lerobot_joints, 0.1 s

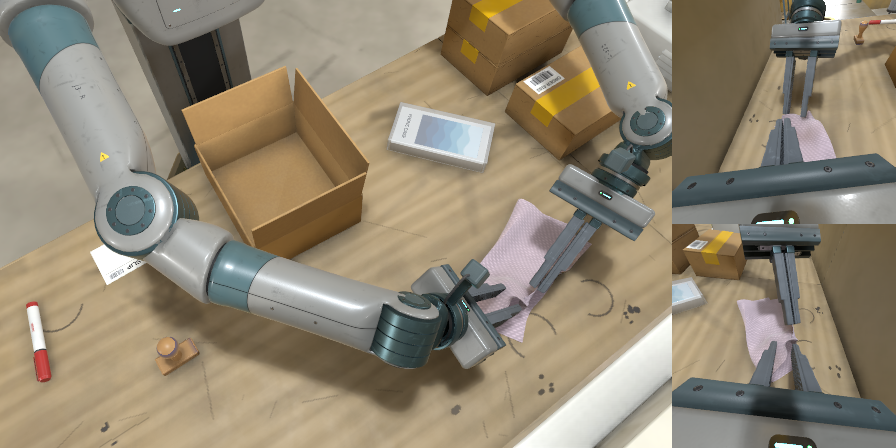R joints 75 9 -77 47 114 -57 -60, 800 102 68, 8 76 -64, 99 -11 0, 27. L joints 81 35 -88 60 -47 54 -70, 812 158 92, 22 -76 -62, -97 -25 -3, 2. Torso joints 664. Camera 885 -258 809, -40 27 -88, 57 82 -1
{"right_j1.pos": 75.5, "right_j2.pos": 8.9, "right_j3.pos": -76.6, "right_j4.pos": 47.4, "right_j5.pos": 113.8, "right_j6.pos": -56.8, "right_j7.pos": -60.4, "right_grip.pos": 21, "left_j1.pos": 80.6, "left_j2.pos": 35.4, "left_j3.pos": -88.1, "left_j4.pos": 59.7, "left_j5.pos": -47.4, "left_j6.pos": 54.3, "left_j7.pos": -70.3, "left_grip.pos": 1, "t1.pos": 664.0}

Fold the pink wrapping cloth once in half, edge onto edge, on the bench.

{"right_j1.pos": 75.2, "right_j2.pos": 7.9, "right_j3.pos": -76.5, "right_j4.pos": 46.3, "right_j5.pos": 113.5, "right_j6.pos": -56.6, "right_j7.pos": -60.7, "right_grip.pos": 21, "left_j1.pos": 80.6, "left_j2.pos": 35.4, "left_j3.pos": -88.1, "left_j4.pos": 59.7, "left_j5.pos": -47.4, "left_j6.pos": 54.3, "left_j7.pos": -70.3, "left_grip.pos": 2, "t1.pos": 664.1}
